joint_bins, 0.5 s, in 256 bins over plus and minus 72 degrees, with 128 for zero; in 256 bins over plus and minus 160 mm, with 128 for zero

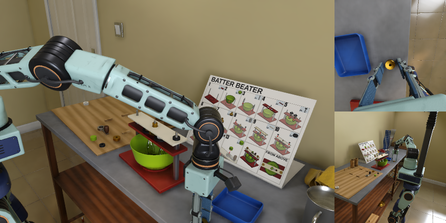R joints 71 72 29 50 -30 64 -151, 371 -579 22, 1 0 -100, -97 -24 -1, 46. Torso joints 435. Base. Camera -59 -905 559, 63 67 -39, 73 -68 0

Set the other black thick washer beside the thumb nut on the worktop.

129 116 132 137 127 133 137 77 128 128 128 128
